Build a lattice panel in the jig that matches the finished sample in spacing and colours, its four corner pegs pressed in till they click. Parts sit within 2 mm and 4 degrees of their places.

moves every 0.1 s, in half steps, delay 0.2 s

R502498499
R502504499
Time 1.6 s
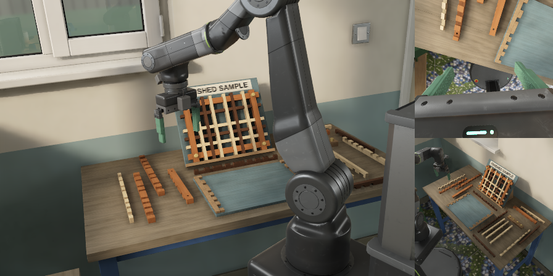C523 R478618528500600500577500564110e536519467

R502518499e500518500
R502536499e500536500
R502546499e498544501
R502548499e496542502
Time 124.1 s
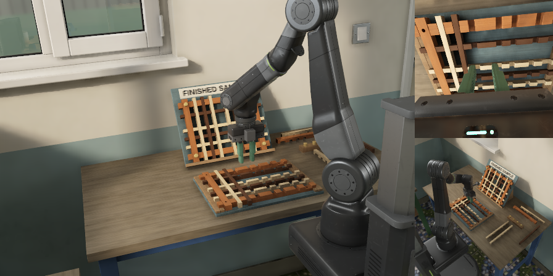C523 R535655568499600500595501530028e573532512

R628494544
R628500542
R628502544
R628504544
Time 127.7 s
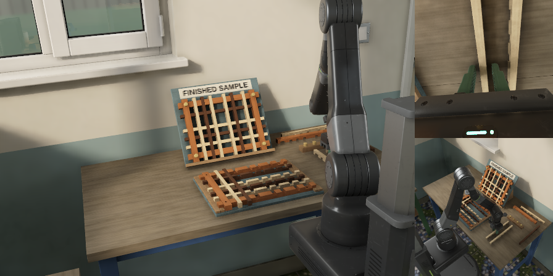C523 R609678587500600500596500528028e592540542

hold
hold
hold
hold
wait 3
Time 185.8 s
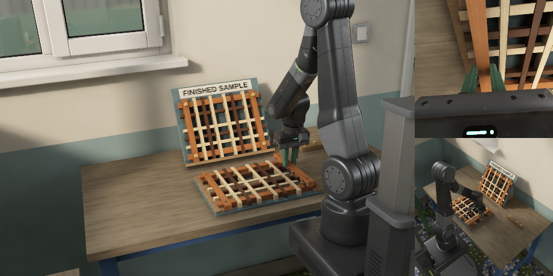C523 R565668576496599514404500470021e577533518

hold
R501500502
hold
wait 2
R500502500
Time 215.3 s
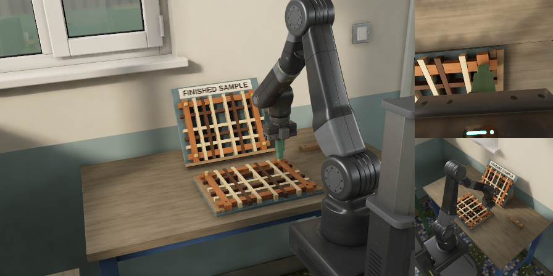C523 R560669595500600499596500530000e571540536

R534462529
R554478544
R576490563
R591496578
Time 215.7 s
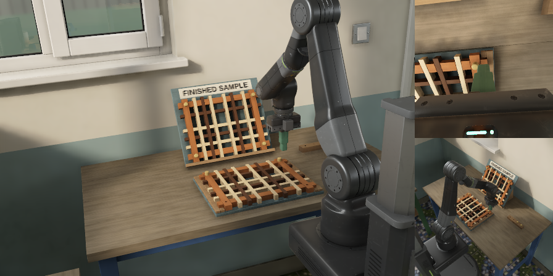C523 R567662601500600499596500530019e575539535

R598500584
R598500584
R598498584
R596498580
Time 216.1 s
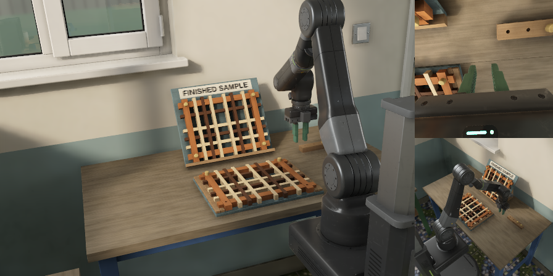C523 R588662618500600499596501530027e583544548

R586498567
R569498553
R546498536
R527500523
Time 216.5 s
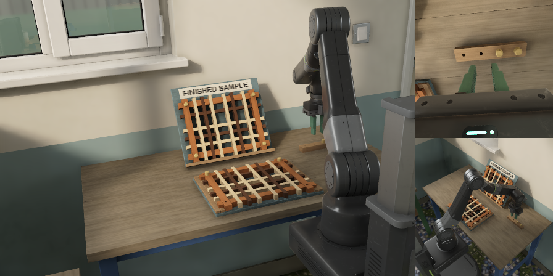C523 R606662633500600499596501530027e591551559

R512498508
R503498501
hold
hold
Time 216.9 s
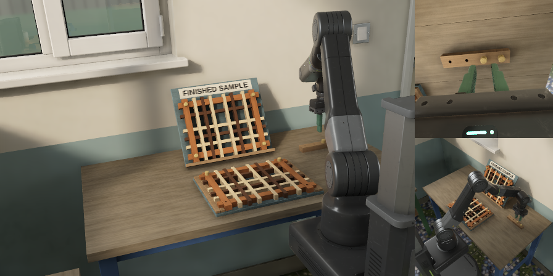C523 R610662637500600499596500530027e593553561

hold
hold
R498498496
R497498497
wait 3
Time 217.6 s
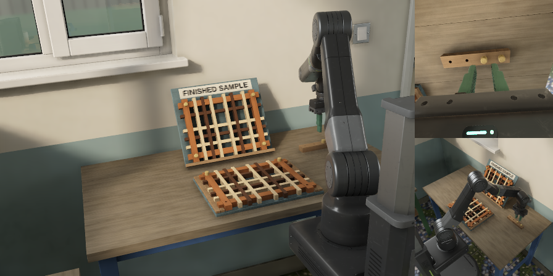C523 R610662637500600499596500530027e592553561

R499506498
R501514497
R501526497
R503536497
R501538497
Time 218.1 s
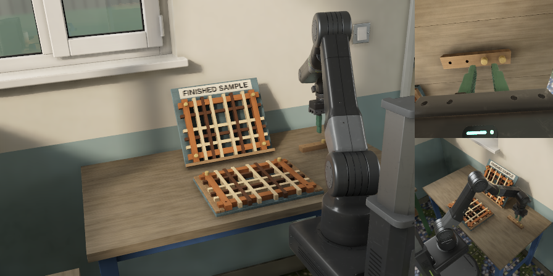C523 R610664637500600499596500530027e592554563

R499532498
R499524498
R499514498
hold
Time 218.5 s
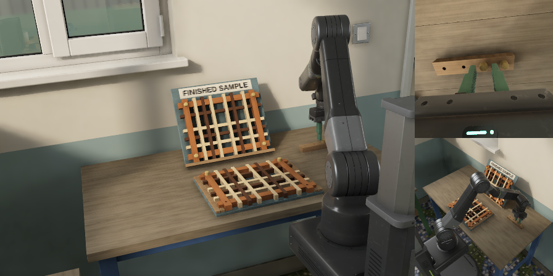C523 R610673637500600499596500530027e593557566

R499500498
R499500498502500499473
hold
hold
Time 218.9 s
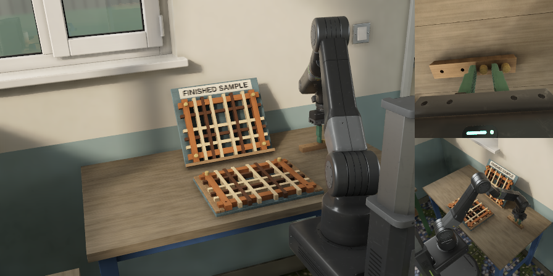C523 R610673637500600499596500530027e593557566

hold
hold
hold
hold
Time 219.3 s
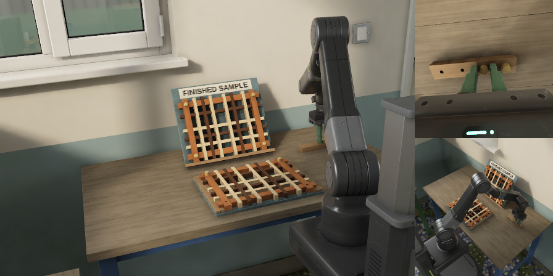C523 R610674637500600500596500530014e592557566

hold
R501488497
R500476496
R498458495
R491446489
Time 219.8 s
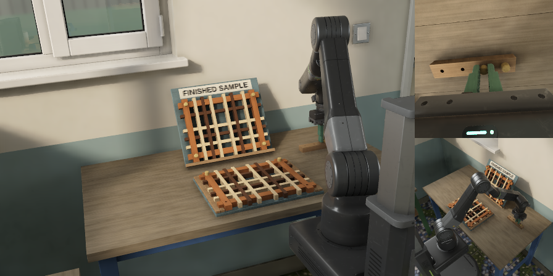C523 R610671636500600500596500530013e593556565

R475448474
R458458455
R441474434
R426490416
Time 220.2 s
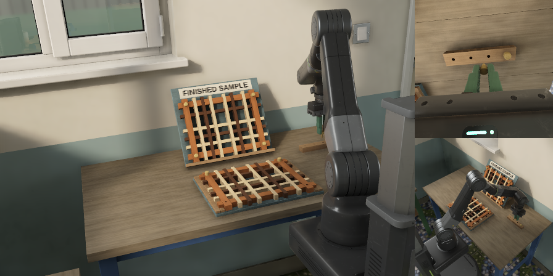C523 R605661631501600500596499530013e590549556

R415496404
R408496398
R408496394
R410496393
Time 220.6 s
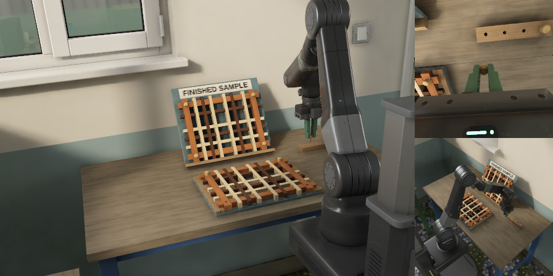C523 R588660612501600500596499530013e583541541

R409496396
R409498398
R408500400
R409498402
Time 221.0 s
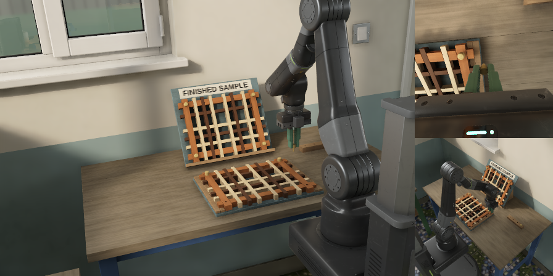C523 R568659590501600501596499530013e577535525

R410498404
R410500404
R412502403
R411502401
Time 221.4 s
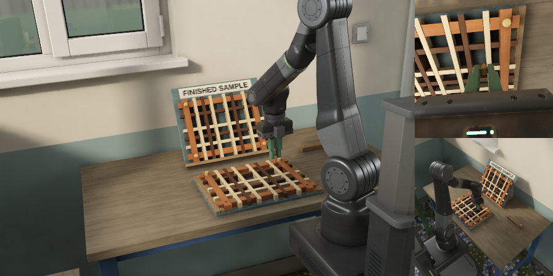C523 R548659569501600501596499530013e574532513

R411498401
R408496400
R408500400
R411508401
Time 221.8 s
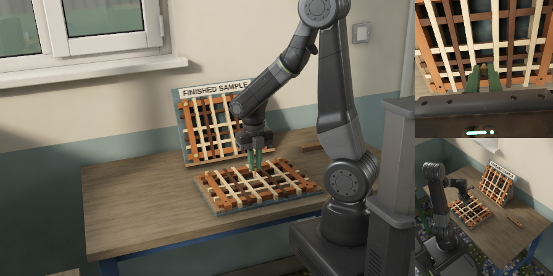C523 R529659548501600501596499530013e572531504

R421516414
R434520433
R454524455
R471524473
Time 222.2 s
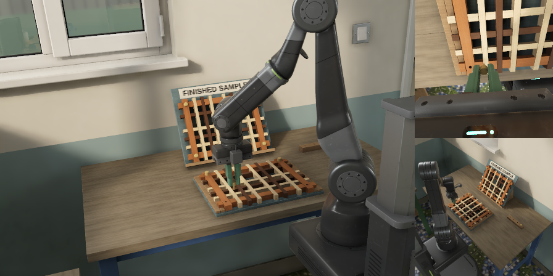C523 R512662529501600501596499530013e564533500

R486518489
R497510497
hold
R501502502
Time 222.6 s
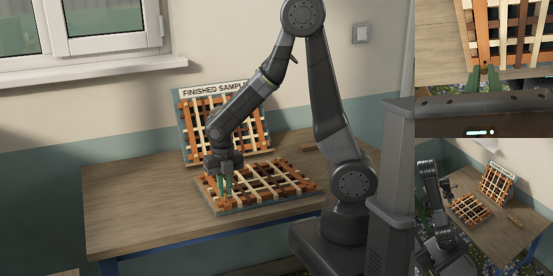C523 R508666526501600500596499530013e558534500

R501500502
hold
hold
hold
R503500501
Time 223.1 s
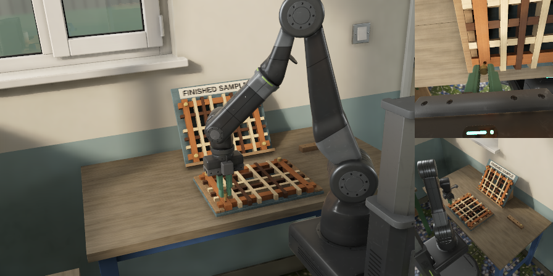C523 R508667526501600500596499530013e558534500

R505500502
hold
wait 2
R501502502
R501506502
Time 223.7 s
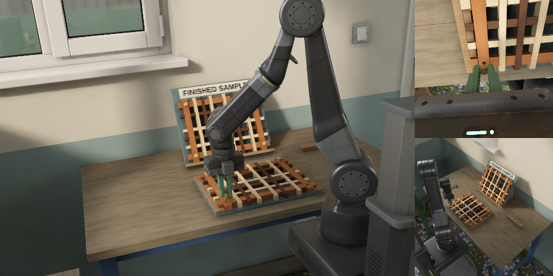C523 R509667526501600500596499530013e558534500

R503508501
R503508501
R503508503
R503510501
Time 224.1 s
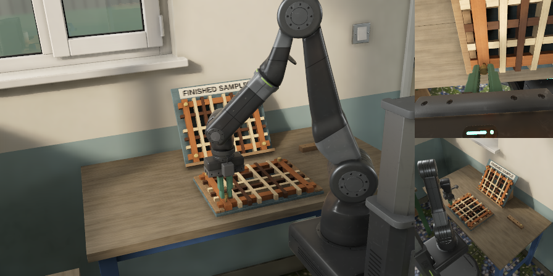C523 R509668526501600500596499530013e556535500

R503512501
R503512501
R503512501
hold
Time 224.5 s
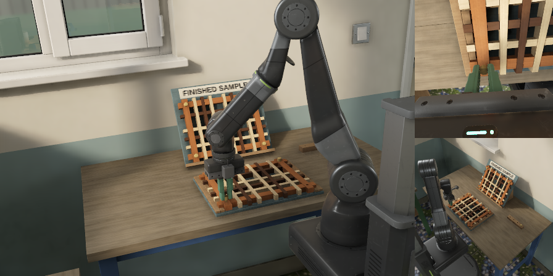C523 R509670526500600500596500530013e555536501

R501500502
hold
hold
hold
hold
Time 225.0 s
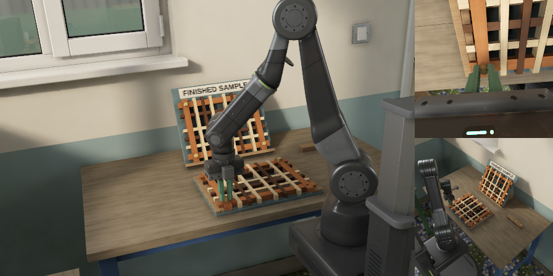C523 R509671526501600500596499530013e554536501

hold
R503498501501500502514
R503498501501500502508
hold
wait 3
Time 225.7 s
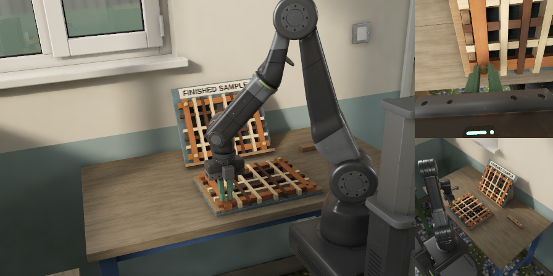C523 R509671526500600500596500530024e555536501

hold
R502496499
R501488502
R501484502
R503484501
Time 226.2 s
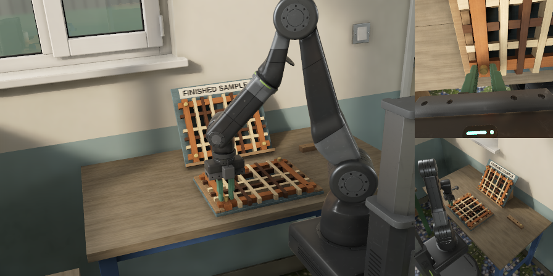C523 R509670526500600500596500530021e556535500

R502488499
hold
hold
R501500502500500500479
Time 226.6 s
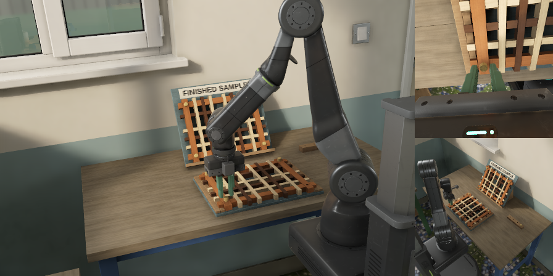C523 R509667527500600500596500530021e558534500

hold
hold
hold
hold
hold
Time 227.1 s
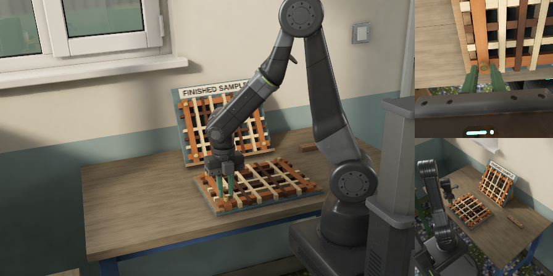C523 R509667527500600500596500530003e558535500

R502500499
R502502499
R502508499
R503510501
R503510501
